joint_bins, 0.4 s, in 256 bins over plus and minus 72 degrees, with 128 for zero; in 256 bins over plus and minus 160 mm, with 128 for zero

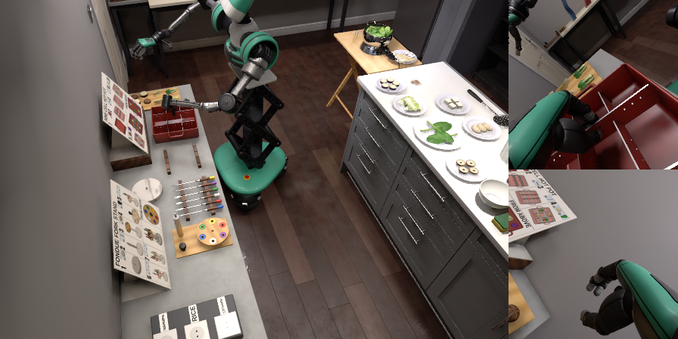R joints 30 91 -51 106 -73 -11 145, 543 -407 232, 67 0 -75, 70 34 63, 30, tips 15 24 125, 24 69 125, 6 70 125, -10 40 66, -22 39 60. L joints 50 20 -56 70 88 -74 -74, 470 -2 63, -2 -10 -99, 26 96 -10, 0, tips 15 -41 124, 22 -53 125, 6 -53 125, -10 -43 56, -22 -42 51. Torso joints 331. Base. Camera 768 1719 1435, -29 -61 -74, -90 43 0

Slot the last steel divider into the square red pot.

128 128 128 128 128 128 128 80 128 128 128 128 128 128 128 128 128 128 128 128 128 128 128 128 127 125 123 130 131 124 0 127 132 130 128 126 129 128 126 130 128 128 128 128 128 128 128 128 128 128
